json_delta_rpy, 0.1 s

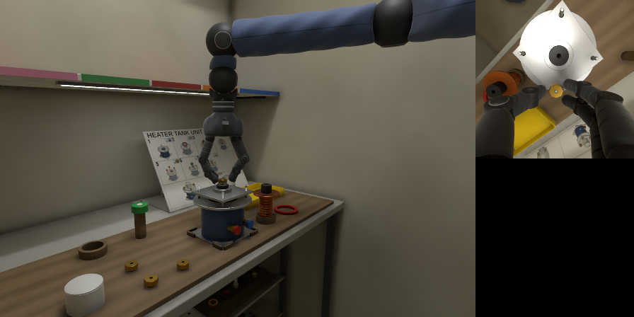R 919 -243 161, 0 0 -100, 70 71 0, 27, tips 0 -26 177, 15 24 178, -15 24 178. Base. Camera 369 310 344, 66 -73 -17, -74 -67 1

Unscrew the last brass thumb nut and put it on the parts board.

{"arm": {"rotation": {"roll": 0.0, "pitch": 0.0, "yaw": -10.1}}}
